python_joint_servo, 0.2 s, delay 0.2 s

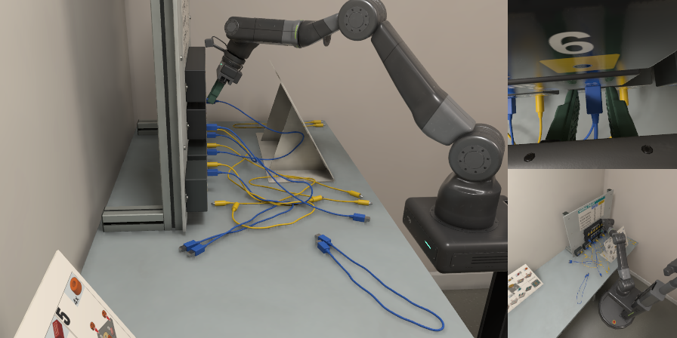R joints 33 54 37 17 65 -38, 702 -426 187, 49 0 -87, 0 -100 0, 27. Torso joints 437. Base. Camera 713 1087 613, -9 -91 -40, -100 9 2
arm.servo_j([0.583, 0.945, 0.646, 0.302, 1.132, -0.655])
arm.gripper.move(0.027)
torso.move(0.437)
base.move(0.000, 0.000, 0.000)

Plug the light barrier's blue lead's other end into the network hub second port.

arm.servo_j([0.585, 0.875, 0.670, 0.314, 1.218, -0.719])
